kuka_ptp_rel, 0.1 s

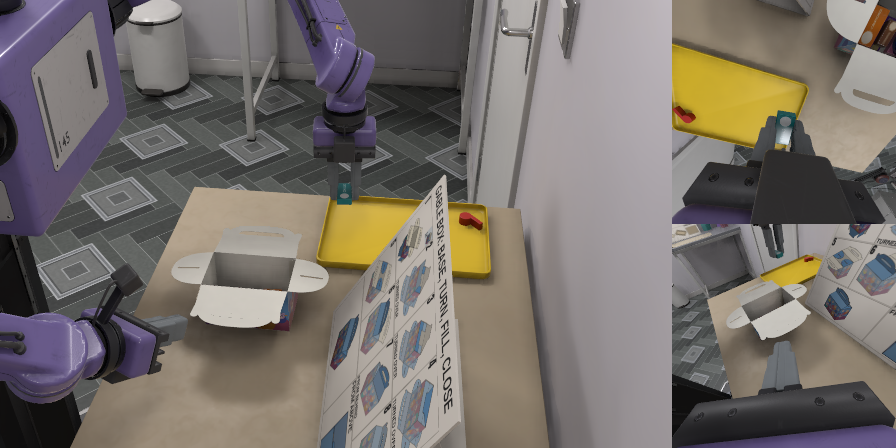R joints 26 115 110 143 12 -27 56, 310 -223 141, 37 79 -50, 91 -42 0, 0. L joints 115 33 53 104 -53 -75 -3, 486 133 131, 1 0 -100, -99 -10 -1, 23. Torso joints 773. Base. Camera 601 -916 837, -10 80 -59, 99 12 0

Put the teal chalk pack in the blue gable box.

R: PTP_REL {A1 0.05, A2 0.05, A3 -0.06, A4 0.03, A5 0.03, A6 -0.04, A7 -0.03}
R: GRIP(0.4)
L: PTP_REL {A1 0.24, A2 -2.06, A3 0.63, A4 1.41, A5 -0.22, A6 0.66, A7 2.25}
L: GRIP(20.6)
